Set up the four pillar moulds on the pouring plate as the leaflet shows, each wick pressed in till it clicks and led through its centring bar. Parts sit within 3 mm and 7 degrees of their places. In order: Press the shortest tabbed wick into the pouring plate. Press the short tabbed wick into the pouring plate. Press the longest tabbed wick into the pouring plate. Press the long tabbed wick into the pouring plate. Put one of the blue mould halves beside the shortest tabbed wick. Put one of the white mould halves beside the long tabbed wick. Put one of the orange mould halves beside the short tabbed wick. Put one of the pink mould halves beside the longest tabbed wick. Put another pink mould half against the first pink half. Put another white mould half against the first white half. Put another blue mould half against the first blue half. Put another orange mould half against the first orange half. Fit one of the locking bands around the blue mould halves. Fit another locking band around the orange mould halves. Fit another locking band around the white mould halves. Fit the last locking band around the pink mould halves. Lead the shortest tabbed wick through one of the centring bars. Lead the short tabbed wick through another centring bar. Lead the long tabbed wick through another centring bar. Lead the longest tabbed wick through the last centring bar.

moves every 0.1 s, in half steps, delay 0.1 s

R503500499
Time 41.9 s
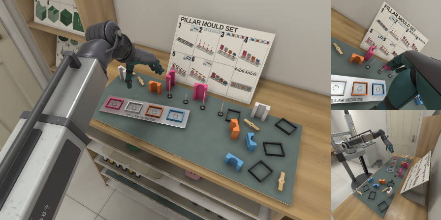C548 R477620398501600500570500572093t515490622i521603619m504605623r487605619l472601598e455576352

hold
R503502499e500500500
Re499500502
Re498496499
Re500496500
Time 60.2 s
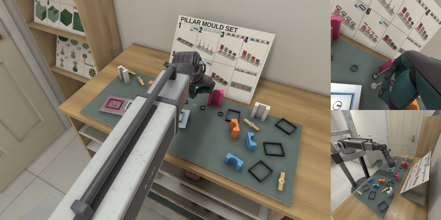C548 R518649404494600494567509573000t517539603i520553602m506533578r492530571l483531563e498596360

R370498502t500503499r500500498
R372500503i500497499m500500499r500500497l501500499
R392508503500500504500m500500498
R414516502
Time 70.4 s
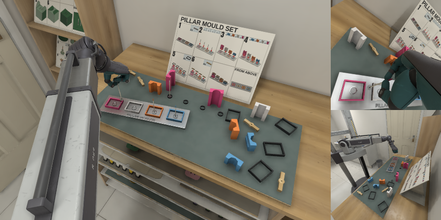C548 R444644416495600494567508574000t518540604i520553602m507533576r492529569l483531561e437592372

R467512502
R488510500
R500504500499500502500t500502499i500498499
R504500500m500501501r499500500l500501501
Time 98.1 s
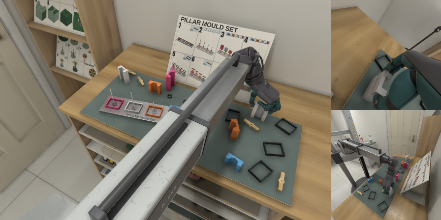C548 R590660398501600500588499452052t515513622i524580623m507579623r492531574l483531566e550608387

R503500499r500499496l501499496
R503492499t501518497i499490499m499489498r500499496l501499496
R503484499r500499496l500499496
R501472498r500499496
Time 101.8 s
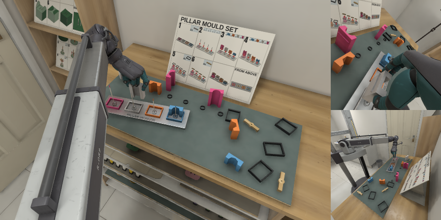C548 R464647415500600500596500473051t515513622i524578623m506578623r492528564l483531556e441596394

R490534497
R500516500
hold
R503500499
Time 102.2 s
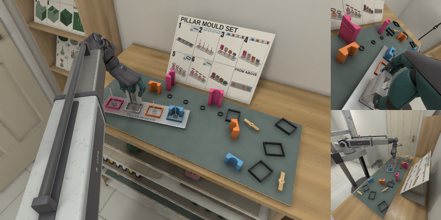C548 R463651415499600500596501474051t515513622i524578623m506578623r492528564l483531556e440600393

hold
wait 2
R501504498498500499500
R500508496
R501510494
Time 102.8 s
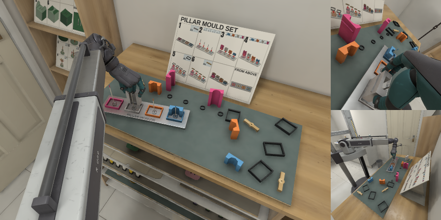C548 R462653414500600499596500474051t515513622i524578623m506578623r492528564l483531556e439601393

R503508495
R502508497
R503510499
R503512499
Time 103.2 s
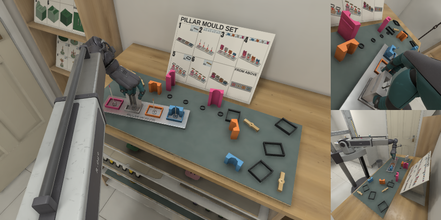C548 R462655413500600499596500474051t515513622i524578623m506578623r492528564l483531556e439603392

R503514499t501514498i499493500m500491498r500500499
R503512499t500505500i500498500m500497500
R503508499t500499500i500501500m500501500r499500500
Rr499500500
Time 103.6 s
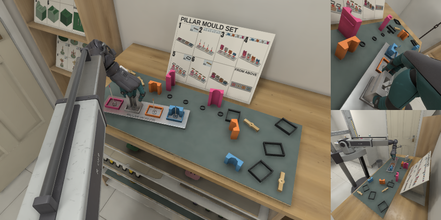C548 R462657413500600499596500474053t515511623i524579623m506579623r492528564l483531556e439605392

Ri500501500m500501500r500500499
Rt500499500i500501500m500501500r500500499
Rt500497500i500503500m500503500
Rt500494499i500507500m500508500r500500503l500499504
Ri500507500r500499505l500500505
Rt500498500r500502509l500501510
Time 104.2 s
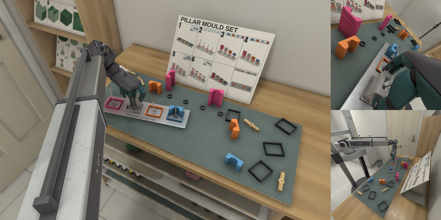C548 R462657413500600499596500474064t515507622i524585623m506585623r492528566l482530558e439605392

Rt500501500r500502507l500501507
Rr500501504l501500506
R502496501r500501503l500500504
R502478501r500501503l500501504
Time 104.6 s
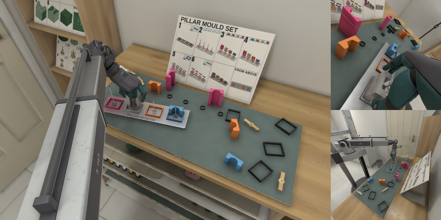C548 R462657413500600499596500474067t515506622i524588623m506588623r492530575l483531566e439605392

R508458507
R529452530500504500500
R552460562500510500500i500501500m500501500l500501502
R570488583500514500500r499500500
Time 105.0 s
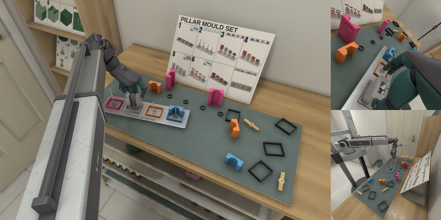C548 R466649417500600499596500472067t515507622i524588623m506588623r492531578l482532569e444598400

R574516588501512498500
R567530580501510498500
R556530564501508498500
R536526541
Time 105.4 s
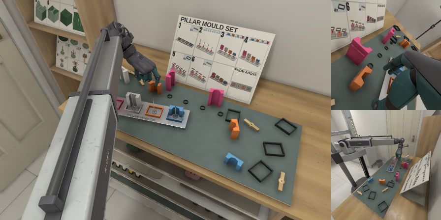C548 R479652435500600499593499464068t515507622i524589623m506589623r491531578l482532570e455602418

R522522522
R509514508
hold
R503500499500502500500
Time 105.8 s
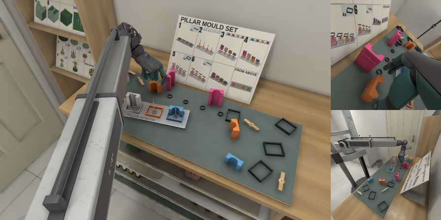C548 R483656439501600499593499463068t515507622i524589623m506589623r491531578l481532570e457605421

hold
hold
R500512500502500501500
R500524500502502501500t500501500m500499500
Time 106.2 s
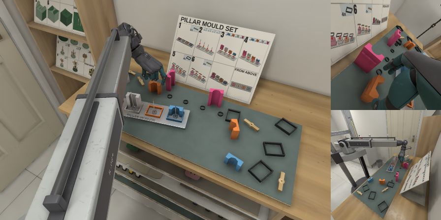C548 R483656439501600499592499462068t515507622i524589623m506589623r491531578l481532570e457605421

R503530499t500505500i499496500m500495499
R503528499t500508500i499493500m500492499
R503522499t500511500i500491500m500490500
R503514499i500490500m500495500
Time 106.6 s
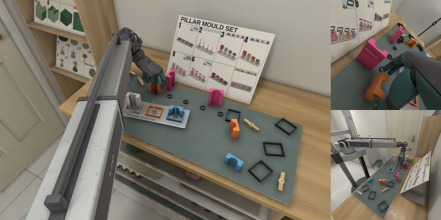C548 R483662439500600500592500461057t515512622i523584623m506583623r491531578l481532570e457610421

R503506499t500495500i500495500m500501500
Rt500499500i500499500m500498500l501500500
Rt501508499i500497500m500494499r501499496l501500497
Rt501517498i499492500m500490499l502499496
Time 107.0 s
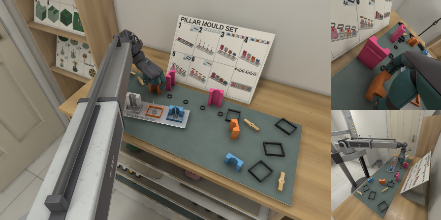C548 R483663439500600500592500461055t515511622i524580623m506581623r491531578l482532570e457611421

Rm500491498r500499496
Rt501518497i499488499m500488498r500499496l502500496
Rr500499496l501499496
Rr500499496l501499496
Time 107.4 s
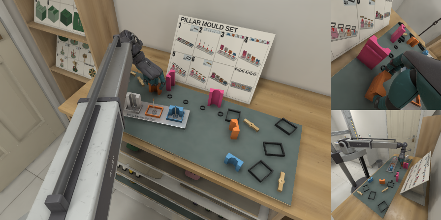C548 R483663439500600500592500461051t515513622i524579623m507579623r492530573l483531565e457611421

R502492501i499490499r500499496l501499496
R502484501m499490498r500499496l501500496
R503472499r500499496
R503466499t501519496r500499496l500500498
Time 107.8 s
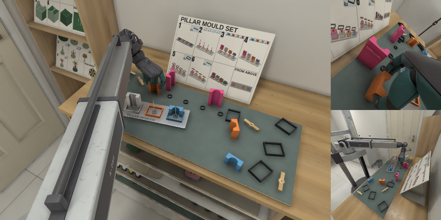C548 R483661439500600500592500461051t515512622i524578623m506578623r492528569l484530560e457608421

R503468499
R501478498r500500497l500501498
R501488498
R503494499
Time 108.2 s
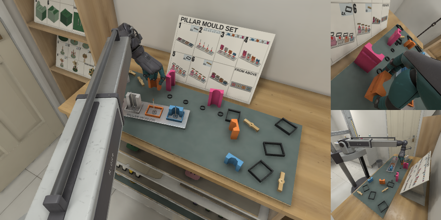C548 R483656439500600500592500461051t515513622i523579623m506579623r492528566l483531557e457604421

Rr500501498
hold
R502498497
R503496479500496500500
R504494452500492500500
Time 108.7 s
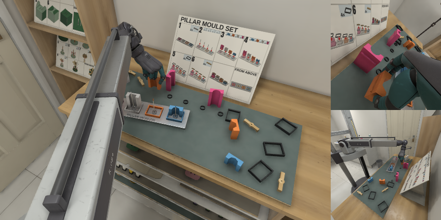C548 R483655438500600500592500461051t515513622i523579623m506579623r492529564l483531556e457604419

R508490417501488503500
R509488395499486502500
R509490395499488502500
R508496413500492500500
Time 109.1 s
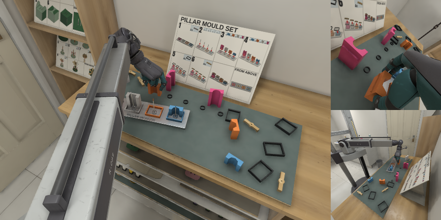C548 R484654421500600500595500469051t515513622i523579623m506579623r492529564l483531556e458602398

R507504439500494500500
R505510466
R503508486
hold
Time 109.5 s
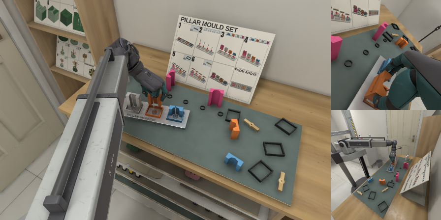C548 R485655410500600500596501473051t515513622i523579623m506579623r492529564l483531556e459603388

hold
hold
R499504493497498501500
R498508487496498500500
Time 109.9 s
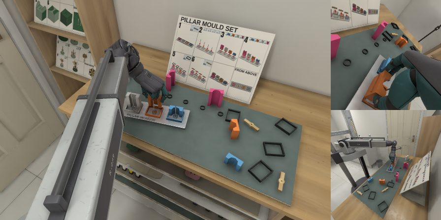C548 R485655409499600499596500473051t515513622i523579623m506579623r492529564l483531556e459603388

R498510487
R499508493498500499500t500518496
R501510498
R503510499
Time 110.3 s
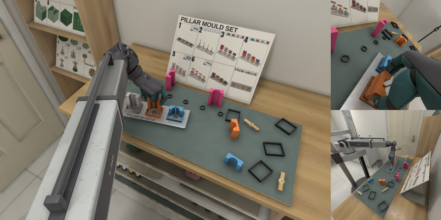C548 R484657407500600498596499474051t515513622i523579623m506579623r492529564l483531556e458605387

R503512499
R503514499t500514497i500492499m500492498
R503512499t500505500i500497500m500497500
R503508499t500499500i500501500m500501500r500500501
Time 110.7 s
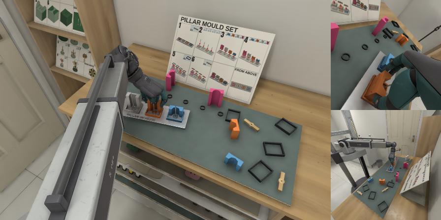C548 R484660407500600498596499474052t515513622i524579623m506579623r492529564l483531556e458607387

R503504499r500500501
Ri500501500m500501500r500500499
Rt500499500i500501500m500501500r500500499
Rt500497500i500503500m500503500
Rt500493500i500507500m500507500r500500503l500499504
Rr500499505l499500505
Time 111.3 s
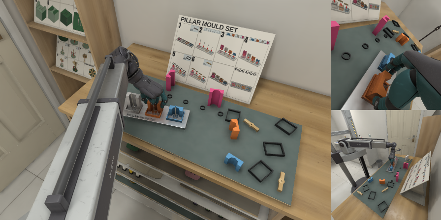C548 R484661407500600498596499474058t515509622i524582623m506583623r492529565l483531556e458608387

Rt500498500r499502509l499500509
Rt501501500r499502507l500500505
Rr499503507l500501508
R502496501l500501506
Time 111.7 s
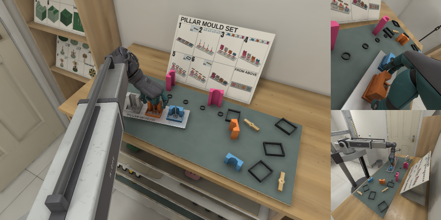C548 R484661407500600498596499474067t515506622i524588623m506588623r492530574l482531564e458608387

R503476499r500501503l500501502
R511452501l500501502
R544438507l500501502
R584440514500498500500i500501500m500501500
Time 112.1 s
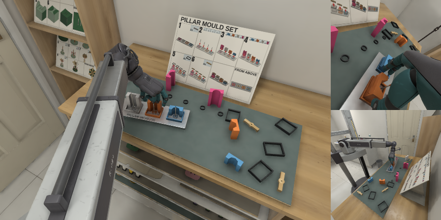C548 R486654407500600498596499474067t515506622i524588623m506588623r491531578l482532569e461601387

R615460517
R630480519502496501500
R636492520
R639496519501498498500
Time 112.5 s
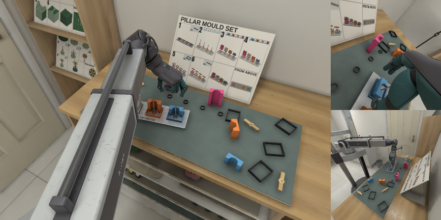C548 R509647411499600498597500476068t515506622i524589623m506589623r492532578l482532570e482596390

R634498519501498498500
R632500520
R615502517504498498500
R596506513
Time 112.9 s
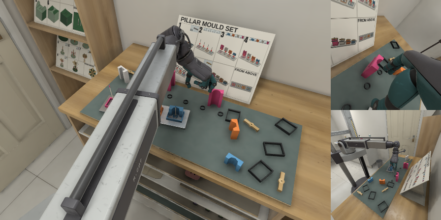C548 R536646415499600498597500477068t515506622i524589623m506589623r492532578l482532570e505596395

R564510509501498498500
R540514507
R518510501
R507504499
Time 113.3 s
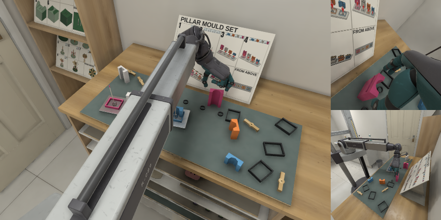C548 R548648417500600499597500478068t515506622i524589623m506589623r492532578l482532570e512598396

hold
hold
R502514497
R503526495501500498500t500502500m500498500
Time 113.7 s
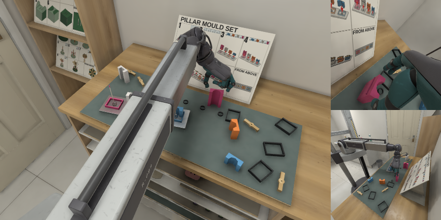C548 R548649417500600499598499478068t515506622i524589623m506589623r492532578l482532570e512599396

R503530495t500506500i500497500m500495500
R501528498t500509500i500493500m500492500
R502522501t500511500i500491500m500490500
R503514499t500506500i500490500m500495500
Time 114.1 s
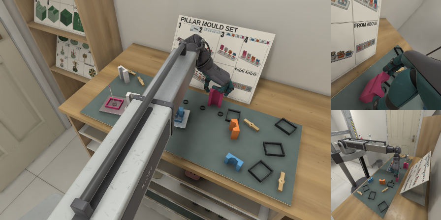C548 R548655417501600500597499478054t515513623i524582623m506581623r492532578l482532570e512604395

R503508499t500494499i500496500m500500499
Rt500500499i500499500m500497499
R501504498t500509499i499497500m500493499r500499496l501499498
Rt501517498i499493500m500490498l501499496
